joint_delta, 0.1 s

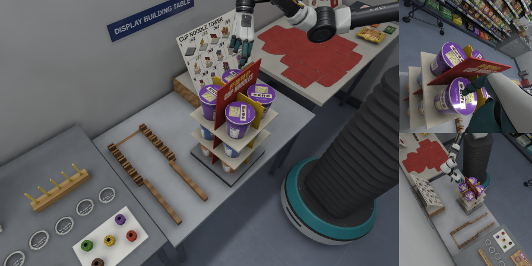R joints 57 37 68 62 -109 -69, 558 -438 440, 15 -7 -99, 39 92 0, 93, tips 15 -11 123, 22 87 127, 6 106 125, -10 40 66, -21 39 59. Torso joints 430. Base. Camera 1027 169 975, -27 -54 -80, -89 45 0

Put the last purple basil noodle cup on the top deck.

R455585567604486536503t500499500i501519497m500500500r500500499l500500500 B500500500
